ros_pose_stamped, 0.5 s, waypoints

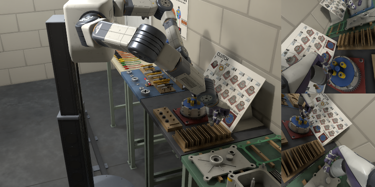R 567 -297 1021, 0 0 -100, 71 70 1, 10, tips 15 34 124, 23 59 125, 6 59 126, -10 40 66, -21 39 59. L 540 41 980, 0 0 -100, -88 48 0, 0, tips 12 -35 123, 19 -56 126, 6 -44 64, -9 -41 57, -21 -40 52. Base. Camera 291 -1412 1746, -2 89 -46, 100 1 -2
right_pose: {position: {x: 0.5674, y: -0.2967, z: 1.0211}, orientation: {x: 0.388, y: 0.922, z: 0.003, w: 0.001}}
right_gripper: {position: 0.0100}
right_thumb: {thumb_x: 0.0153, thumb_y: 0.0342, thumb_z: 0.1244}
right_index: {index_x: 0.0232, index_y: 0.0592, index_z: 0.1250}
right_middle: {middle_x: 0.0060, middle_y: 0.0593, middle_z: 0.1256}
right_ring: {ring_x: -0.0101, ring_y: 0.0400, ring_z: 0.0660}
right_little: {little_x: -0.0214, little_y: 0.0392, little_z: 0.0593}
left_pose: {position: {x: 0.5403, y: 0.0409, z: 0.9802}, orientation: {x: -0.510, y: 0.860, z: 0.000, w: 0.001}}
left_gripper: {position: 0.0002}
left_thumb: {thumb_x: 0.0123, thumb_y: -0.0352, thumb_z: 0.1234}
left_index: {index_x: 0.0191, index_y: -0.0565, index_z: 0.1257}
left_middle: {middle_x: 0.0064, middle_y: -0.0442, middle_z: 0.0642}
left_ring: {ring_x: -0.0095, ring_y: -0.0409, ring_z: 0.0574}
left_little: {little_x: -0.0210, little_y: -0.0398, little_z: 0.0524}
base: {forward: 0.0000, left: 0.0000, turn_left: 0.000}

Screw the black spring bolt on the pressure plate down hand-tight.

right_pose: {position: {x: 0.5668, y: -0.2965, z: 1.0215}, orientation: {x: 0.388, y: 0.922, z: 0.003, w: 0.002}}
right_thumb: {thumb_x: 0.0161, thumb_y: 0.0347, thumb_z: 0.1244}
right_ring: {ring_x: -0.0101, ring_y: 0.0400, ring_z: 0.0655}
right_little: {little_x: -0.0207, little_y: 0.0393, little_z: 0.0588}
left_pose: {position: {x: 0.5400, y: 0.0413, z: 0.9805}, orientation: {x: -0.639, y: 0.769, z: -0.001, w: -0.003}}
left_gripper: {position: 0.0120}
left_thumb: {thumb_x: 0.0132, thumb_y: -0.0268, thumb_z: 0.1235}
left_index: {index_x: 0.0201, index_y: -0.0658, index_z: 0.1249}
left_middle: {middle_x: 0.0064, middle_y: -0.0432, middle_z: 0.0715}
left_ring: {ring_x: -0.0094, ring_y: -0.0400, ring_z: 0.0604}
left_little: {little_x: -0.0213, little_y: -0.0388, little_z: 0.0564}
